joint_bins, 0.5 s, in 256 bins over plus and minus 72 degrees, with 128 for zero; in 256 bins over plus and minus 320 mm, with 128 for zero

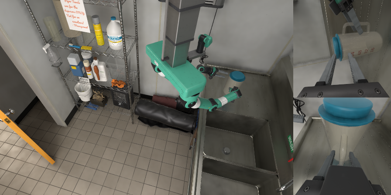R joints 5 47 59 -141 68 132, 626 -118 985, 61 52 -59, 64 -77 -1, 44. L joints -11 32 91 27 -52 67, 595 -6 1083, 82 -52 -25, -21 14 -97, 36. Torso joints 285. Base. Camera -601 -763 2222, 29 57 -77, 89 -46 0

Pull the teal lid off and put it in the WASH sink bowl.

128 128 128 128 128 128 21 128 128 128 127 128 129 115 128 128 128 128
